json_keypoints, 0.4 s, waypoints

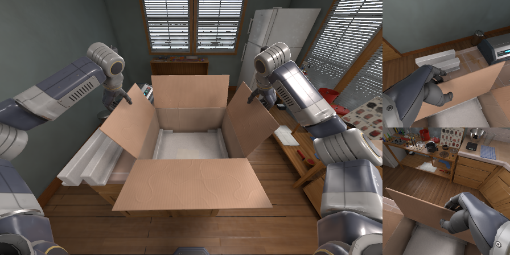R 630 -279 1314, 46 28 -84, 2 -95 -31, 20, tips 15 33 124, 21 70 125, 4 67 126, -12 65 122, -28 85 109. L 621 293 1314, 47 -26 -84, 2 -95 31, 40, tips 15 -31 125, 21 -102 125, 4 -70 125, -12 -66 122, -28 -71 109. Base. Head 0 41. Camera 119 0 1613, 75 0 -66, 0 -100 0
{"right": {"points": [574.2, -312.3, 1414.4, 629.6, -259.6, 1319.8, 630.2, -297.6, 1307.4], "thumb": [15.3, 33.3, 124.2], "index": [21.2, 69.6, 125.4], "middle": [4.4, 67.1, 125.6], "ring": [-12.2, 65.4, 121.9], "little": [-27.5, 85.0, 109.4]}, "left": {"points": [564.1, 324.9, 1414.8, 621.5, 264.9, 1323.1, 620.4, 321.6, 1304.7], "thumb": [15.5, -31.4, 124.7], "index": [21.3, -101.9, 125.5], "middle": [4.1, -70.1, 125.4], "ring": [-12.4, -66.4, 122.0], "little": [-27.6, -71.1, 109.3]}, "base": [0.0, 0.0, 0.000], "head": [0.001, 0.721]}

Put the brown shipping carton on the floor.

{"right": {"points": [574.2, -312.3, 1414.4, 629.6, -261.7, 1319.1, 630.1, -295.5, 1308.1], "thumb": [15.4, 38.2, 124.2], "index": [21.2, 70.0, 125.4], "middle": [4.4, 67.2, 125.6], "ring": [-12.1, 65.0, 121.8], "little": [-27.3, 84.1, 109.4]}, "left": {"points": [564.1, 324.8, 1414.8, 621.4, 267.6, 1322.2, 620.4, 318.7, 1305.6], "thumb": [14.9, -37.9, 124.7], "index": [21.4, -103.8, 125.3], "middle": [3.7, -70.4, 125.3], "ring": [-12.4, -66.2, 121.4], "little": [-27.3, -70.9, 109.3]}, "base": [0.0, 0.1, 0.000], "head": [0.001, 0.720]}
